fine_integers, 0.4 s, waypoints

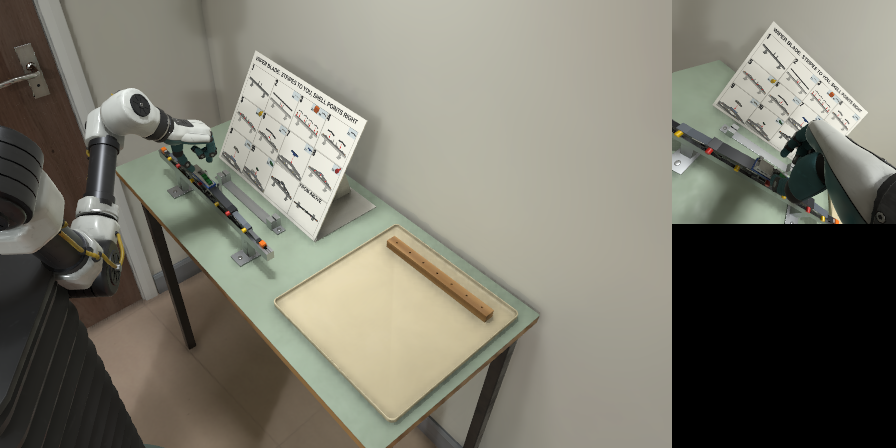R 506 -312 168, 5 -9 -99, 57 -82 10, 17, tips 15 25 124, 15 69 125, 7 44 74, -10 40 66, -22 39 59. Base. Camera -518 -532 916, 73 -6 -68, -8 -100 0
50644,-31248,16817,29014,9091,334,1674,1483,2459,12422,1486,6905,12532,668,4362,7439,-968,4037,6619,-2162,3931,5937,0,0,0

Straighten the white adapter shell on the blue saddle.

50952,-30488,15080,28845,9169,525,1662,1503,2461,12423,1466,6924,12529,664,4357,7443,-971,4050,6623,-2146,3938,5933,-1,-14,3
